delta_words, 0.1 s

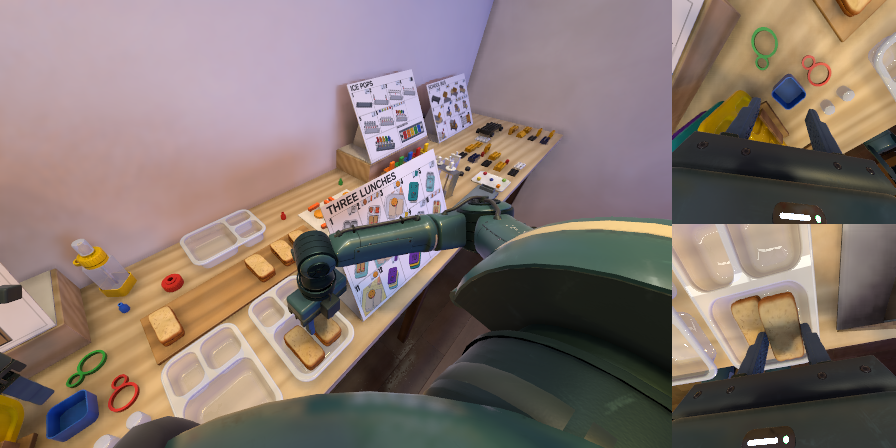R -34 511 268, 0 100 0, 72 0 70, 45. L -490 453 125, 0 100 0, 96 0 -28, 64. Base. Head -34 41. Camera 582, 0 66 75, 100 0 0

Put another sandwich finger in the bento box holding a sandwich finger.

R down 19 tipaway 0 close 5 L right 0
